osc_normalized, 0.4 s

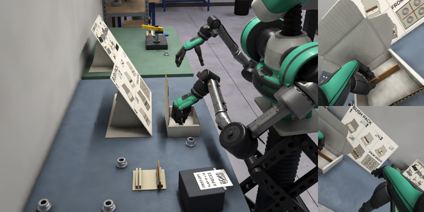R 306 -394 188, 0 0 -100, 100 0 0, 96, tips 15 -12 123, 21 106 124, 4 106 125, -13 107 122, -28 104 102. L 383 -104 45, 0 -1 -100, -100 -1 0, 0, tips 15 -40 124, 23 -54 125, 6 -54 125, -10 -42 56, -22 -42 51. Base. Camera 548 1037 717, -5 -88 -47, -100 6 -1

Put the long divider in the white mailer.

[0.000, 0.000, 0.000, 0.000, 0.000, 0.000, -1.00, 0.000, 0.000, 0.000, 0.000, 0.000, 0.000, 0.000, 0.000, 0.000, 0.000, 0.000, 0.000, 0.000, 0.000, 0.000, 0.000, 0.001, -0.023, 0.000, 0.000, 0.000, 1.00, 0.000, 0.000, 0.000, 0.000, 0.000, 0.000, 0.000, 0.000, 0.000, 0.000, 0.000, 0.000, 0.000, 0.000, 0.000, 0.000, 0.000, 0.000]
